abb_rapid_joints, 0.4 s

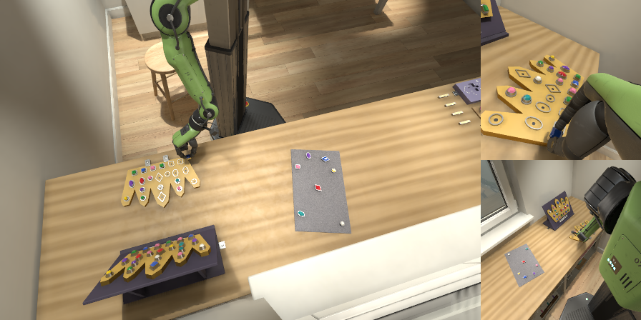R joints -50 33 71 -55 168, -106 -533 59, 7 -22 -97, -82 -56 8, 5, tips 16 32 125, 16 60 126, 7 43 68, -10 41 60. Torso joints 915. Base. Camera 202 -855 882, -12 40 -91, 96 29 0
MoveAbsJ [-49.8,32.6,70.5,-54.8,168.2], vmax, fine, tool0;
g_MoveTo 4.6;
Set_thumb [16.4,32.1,124.6];
Set_index [15.9,60.0,125.6];
Set_middle [6.6,43.4,68.1];
Set_ring [-10.0,41.4,59.9];
Set_torso [914.9];
Set_base [0.0,0.0,0.0];

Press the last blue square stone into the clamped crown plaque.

MoveAbsJ [-51.7,31.9,63.6,-44.4,169.3], vmax, fine, tool0;
g_MoveTo 0.0;
Set_thumb [17.1,38.0,123.0];
Set_index [16.7,54.2,123.9];
Set_ring [-10.0,41.4,59.5];
